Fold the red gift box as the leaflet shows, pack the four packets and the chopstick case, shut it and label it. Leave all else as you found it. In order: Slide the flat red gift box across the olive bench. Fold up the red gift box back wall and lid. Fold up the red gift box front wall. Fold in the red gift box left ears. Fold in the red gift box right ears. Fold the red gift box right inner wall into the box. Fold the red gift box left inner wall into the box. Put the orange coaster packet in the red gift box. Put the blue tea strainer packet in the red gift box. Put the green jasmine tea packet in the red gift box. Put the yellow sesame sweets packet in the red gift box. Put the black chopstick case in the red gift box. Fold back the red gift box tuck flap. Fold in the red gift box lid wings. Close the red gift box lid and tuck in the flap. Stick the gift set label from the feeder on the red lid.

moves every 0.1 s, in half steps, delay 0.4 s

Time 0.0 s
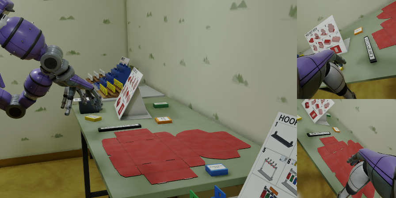C512 R439575561500600500578500562096t515488623i521606624m504606625r487607622e364487522 L408594668500600500422500438096t515512623i521394624m504394625r487393622e337596672

hold
R500494500 L500492500
R500478500e496482500 L500478500e501484488
R500460500e496464498 L500460500e503472472
R500450498500500498500e496454500 L500448500500500498500e504464464
R500452500e496456502 L500452500e504464464
R500454500e500456502 L500456500e503464466
R500470500500500502500e508460501 L500472500e495470467
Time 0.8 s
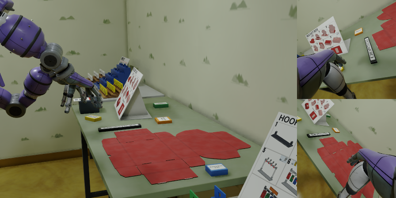C512 R439570561500600500579500562096t515488623i521606624m504606625r487607622e363483522 L408589668500600500422500438096t515512623i521394624m504394625r487393622e338592669

Re512472501 L500488500500500502500e495484467
L500502500e498498480
Le501504492
hold
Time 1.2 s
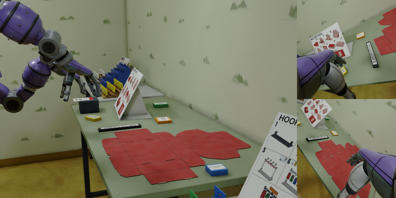C512 R439561561501600500578499562096t515488623i521606624m504606625r487607622e362476522 L408580668501600500422501438096t515512623i521394624m504394625r487393622e338587664

hold
E501501
E516506
L500500500 E545518
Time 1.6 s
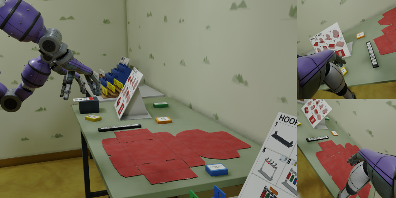C512 R439561561500600500578500562096t515488623i521606624m504606625r487607622e364472523 L408580668500600500422500438096t515512623i521394624m504394625r487393622e338585659

E578530
E601540
E604541
E587534
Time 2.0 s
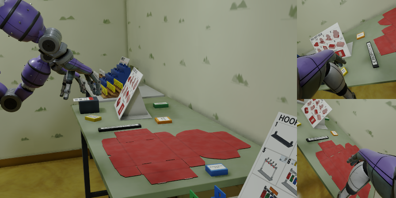C512 R439561561500600500578500562096t515488623i521606624m504606625r487607622e364472523 L408580668500600500422500438096t515512623i521394624m504394625r487393622e338585659

E554521
hold
hold
hold
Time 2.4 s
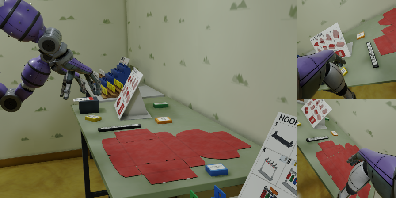C512 R439561561500600500578500562096t515488623i521606624m504606625r487607622e364472523 L408580668500600500422500438096t515512623i521394624m504394625r487393622e337585659

hold
hold
hold
hold
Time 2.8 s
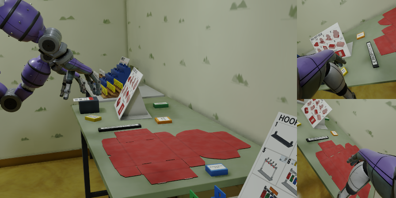C512 R439561561500600500578500562096t515488623i521606624m504606625r487607622e364472523 L408580668500600500422500438096t515512623i521394624m504394625r487393622e337585659

B501497497
B504493493
B506489489
B509484485
B511480481
B513476476
R503502500 B514473473
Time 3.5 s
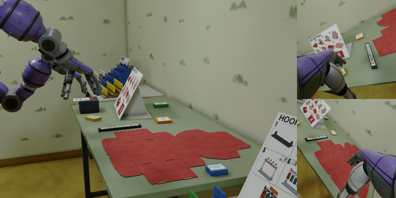C512 R441561557500600500580500560096t515488623i521606624m504606625r487607622e365472520 L412580664500600500420500439096t515512623i521394624m504394625r487393622e341585657

B516469470
B517466467
B518464465
B519463464
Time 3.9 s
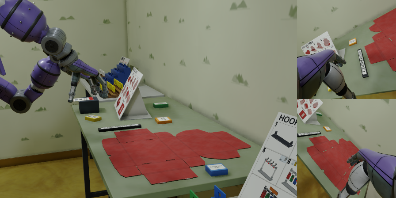C512 R449561543500600500583500555096t515488623i521606624m504606625r487607622e370472511 L427580652500600500417500445096t515512623i521394624m504394625r487393622e356585650

B520462462
B520462463
B520462463
B519462463
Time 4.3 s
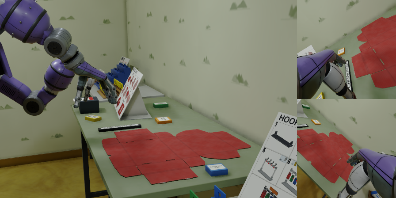C512 R458561520500600500589500546096t515488623i521606624m504606625r487607622e377472497 L448580631500600500411500454096t515512623i521394624m504394625r487393622e377585636

B519463464
B519464465
B518467467
B516469469
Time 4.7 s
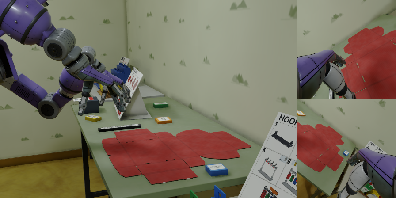C512 R466561494500600500593500536096t515488623i521606624m504606625r487607622e383472480 L469580605500600500407500464096t515512623i521394624m504394625r487393622e398585619

B514472472
B513475476
B511479480
B509484484
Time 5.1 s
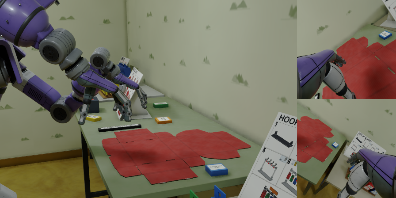C512 R471561471500600500596500526096t515488623i521606624m504606625r487607622e386472465 L484580581500600500404500473096t515512623i521394624m504394625r487393622e416585601

B506488488
B504493493
hold
hold
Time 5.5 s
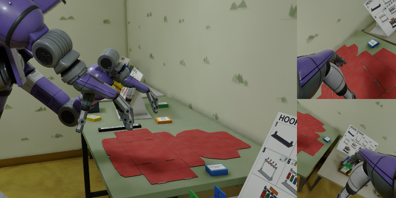C512 R472561456500600500598500520096t515488623i521606624m504606625r487607622e388472456 L493580565500600500402500480096t515512623i521394624m504394625r487393622e425585590

hold
hold
hold
hold
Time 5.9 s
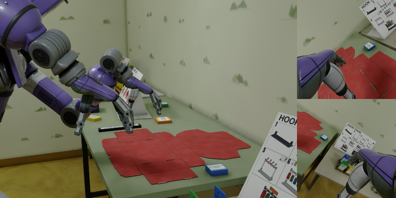C512 R472561453500600500598500519096t515488623i521606624m504606625r487607622e388472454 L494580562500600500402500481096t515512623i521394624m504394625r487393622e427585587

hold
hold
R502500500
R508502502503500496500
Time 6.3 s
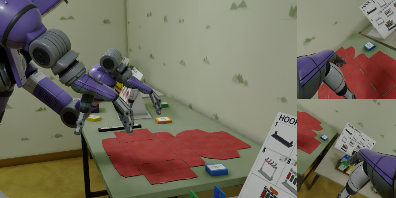C512 R472561453500600500598500519096t515488623i521606624m504606625r487607622e388472454 L494580562500600500402500481096t515512623i521394624m504394625r487393622e427585587

R516502501504500493500
R522502502506500489500
R530504504507500485500
R538504505508502479500
R544504505511504478500
R550506504513506476500
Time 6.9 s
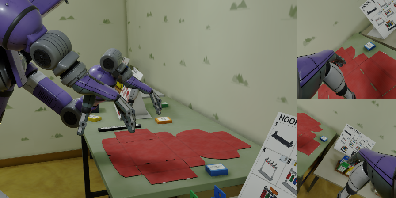C512 R475561453504600502598496519096t515488623i521606624m504606625r487607622e388475451 L494580562500600500402500481096t515512623i521394624m504394625r487393622e427585587

R554506505513508474500
R558508505514510472500
R562508504514512472500
R563512502515516474500e521582453
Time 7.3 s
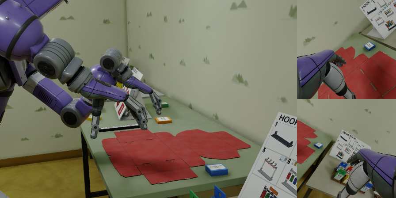C512 R484562455518598509597480516096t515488623i521606624m504606625r487607622e389483442 L494580562500600500402500481096t515512623i521394624m504394625r487393622e427585587

R562516504515518476500
R560524508514520480500
R559528512516522483500e533606468
R558538517516524489500e540616475
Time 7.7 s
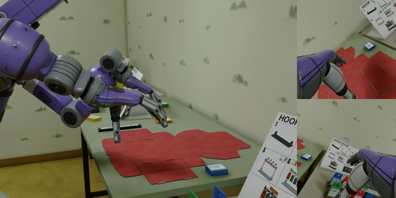C512 R498563456538591516592460506096t515488623i521606624m504606625r487607622e393498433 L494580562500600500402500481096t515512623i521394624m504394625r487393622e427585587

R552544525515524495500e547614489
R548552536516524501500
R543558551515520509500
R533564547509520518500
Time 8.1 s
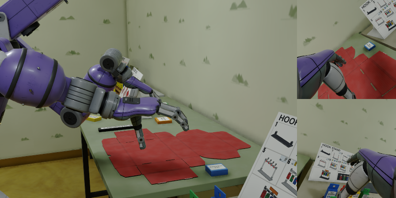C512 R511568458553583520585449486096t515488623i521606624m504606625r487607622e400520426 L494580562500600500402500481096t515512623i521394624m504394625r487393622e427585587

R517566518495526527500
R500566498482526539500
R494558509479516545500
R512538541484502538500e567566554
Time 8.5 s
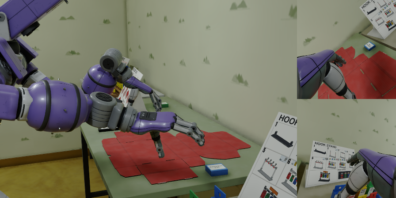C512 R521580466552583520583455467096t515488623i521606624m504606625r487607622e412543428 L494580562500600500402500481096t515512623i521394624m504394625r487393622e427585587

R535516570491488527500e571566565
R541506590494480521500e575558576
R536496599494476519500e572544581
R526492605496474520500e567534585
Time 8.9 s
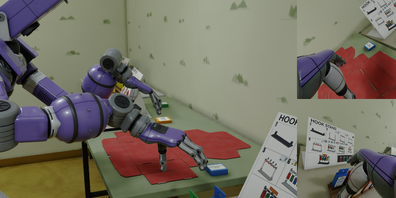C512 R521594468529596504588475459096t515488623i521606624m504606625r487607622e424557436 L494580562500600500402500481096t515512623i521394624m504394625r487393622e427585587

R518488605496472520500e561522583
R511486608496468520500e557514585
R506482603497468516500e547506581
R501478600497468514500e542502578
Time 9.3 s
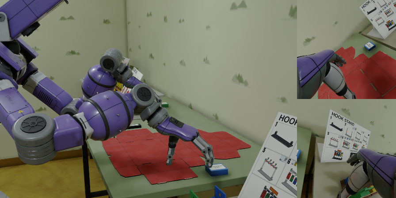C512 R528595488512599503596489474096t515488623i521606624m504606625r488607622e439567453 L494580562500600500402500481096t515512623i521394624m504394625r487393622e427585587

R494476593497468514500e537498572
R490478584497470514500e530494565
R489478575498472510500e525490560
R487480565496476507500e519490551
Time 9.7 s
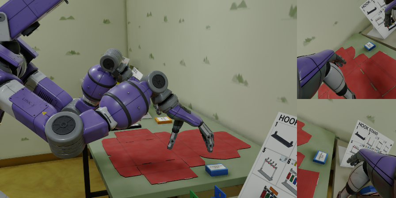C512 R530591511498600502600503497096t515488623i521606624m504606625r488607622e450569471 L494580562500600500402500481096t515512623i521394624m504394625r487393622e427585587

R488482553497480505500e516490544
R490486541499484506500e510494534
R495490527499488504500
R497494518500492502500
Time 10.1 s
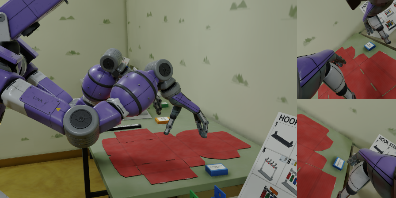C512 R528587526489599499598511516096t515488623i521606624m504606625r488607622e455567481 L494580562500600500402500481096t515512623i521394624m504394625r487393622e427585587

hold
hold
hold
R504526501t500505501i500495501m500495500r500495500 L502506533500498502500t500495501i500505501m500505500r500505500e503502537
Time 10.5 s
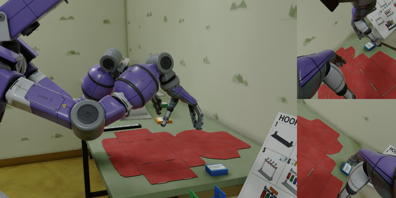C512 R525584536485599495594515529096t515488623i521606624m504606625r488607622e457565490 L494580562500600500402500481096t515512623i521394624m504394625r487393622e427585587

R509552504t500510501i500490501m500489500r500489500 L503512568499498504500t500490501i500510501m500511500r500511500e505502576
R517572507t500511501i500488501m500488500r500488500 L504514593499498504500t500489501i500512501m500512500r500512500e503498600
R523578507t500513500i500488500m500488500r500488500 L503514598499496504500t500487500i500512500m500512500r500512500e494490611
R522584504t500512500i500489500m500488500r500488500 L503514600497496505500t500488500i500511500m500512500r500512500e490484614
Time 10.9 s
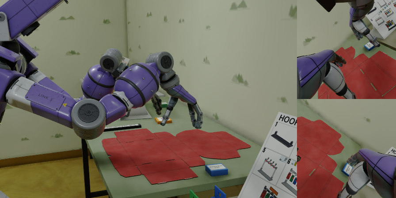C512 R525584536485599495594515530096t515488623i521606624m504606625r488607622e457566490 L494580562500600500402500481096t515512623i521395624m504394625r487393622e427585590

R520584504t500512500i500489500m500488500r500488500 L500516602497496505500t500488500i500511500m500512500r500512500e484478613
R515578505t500511500i500489500m500488500r500489500 L500516604499496506500t500489500i500511500m500512500r500511500e476480601
R513560505t500510500i500496500m500498500r500495500 L501512606499496506500t500490500i500504500m500502500r500505500e473486576
R506536501t499500500m500499500 L503514607497496505500t499500500m500501500e470494557
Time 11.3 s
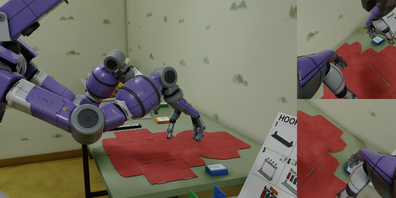C512 R529599538485599495594516530073t515503624i521590626m504591625r488592622e455571492 L495583582497600499402497478073t515497624i521410626m504409625r488408622e427583613

Rt500499500i500499500m500499500r500498500 L504520605499496506500t500501500i500501500m500501500r500502500
Rt501511498i500491499m500494499 L504522605499496506500t501489498i500509499m500506499
Rt500502500i500498500m500498500 L504524605499496504500t500498500i500502500m500502500
Rt500507500i500496500m500497500 L505520601499496504500t500493500i500504500m500503500
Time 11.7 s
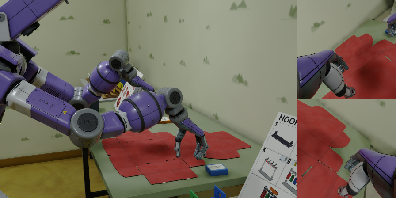C512 R532614538485599495594516530049t515516624i521580626m504581625r488580622e454574495 L495586605492600498403492476049t515484624i521420626m504419625r488420622e421580631

Rt499495500i500503500m500501500 L505520599499496504500t499505500i500497500m500499500
Rt500497500 L502524594499496504500t500503500
Rm500501500 L501534588499496504500t500504500m500499500
L507558558
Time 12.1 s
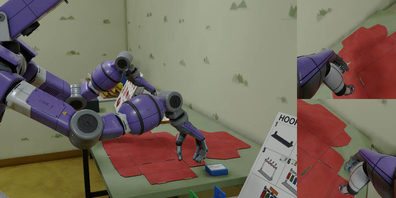C512 R532615538485599495594515530042t515520624i521576625m504578625r488578622e454574494 L496591627489599496404488473042t515480624i521424625m504422625r488422622e416579640

L513582529
L514584511502500500500
L513574507
L508542502
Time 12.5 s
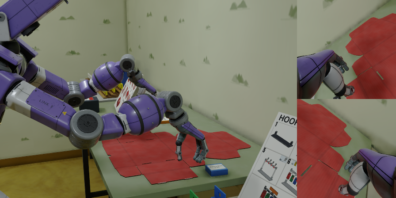C512 R532615538485599495594515530046t515517624i521577625m504578625r488578622e454574494 L496596645485599495406484471046t515483624i521423625m504422625r488422622e413577644

hold
hold
hold
R496522499 L492520500
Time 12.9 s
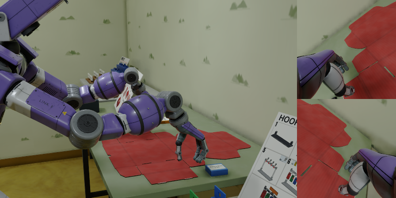C512 R532615538485599495594515530046t515517624i521578625m504578625r488578622e454574494 L499612649485599495406484471046t515484624i521422625m504422625r488422622e411581642

R490542498 L484538501
R490540500 L484538501
R494524501500502500500 L490526498
R489512502 L490514490
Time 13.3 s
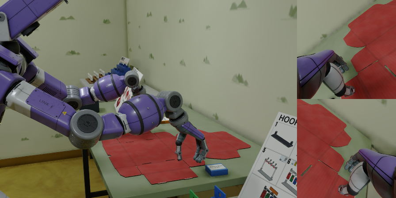C512 R532615538485599495594515530046t515517624i521578625m504578625r488578622e453575494 L499615649485599495406484471046t515484624i521422625m504422625r488422622e410582642

R482506500 L487506485
R478506498 L482504488
R480506496 L479504492
R471508490 L471504490
